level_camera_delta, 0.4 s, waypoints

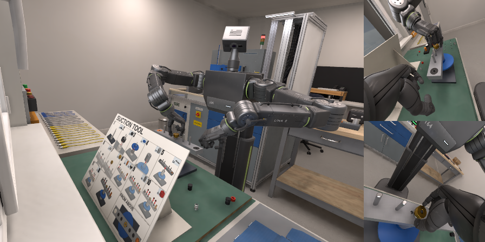R -2 296 829, 0 100 1, 94 -1 33, 21, tips 12 16 104, 12 63 106, 5 36 62, -8 34 56, -18 33 50. L 135 291 677, 6 96 26, 97 0 -23, 17, tips 14 -19 90, 14 -60 92, 5 -37 62, -8 -34 55, -18 -33 50. Base. Camera 1273, 2 27 96, 100 -8 0

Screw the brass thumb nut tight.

R500502499500500500499t500500500i500497499m500500500r500500499l500500500 L500500500500500500501t499500500m500500500r500500500l500500500 B500500500
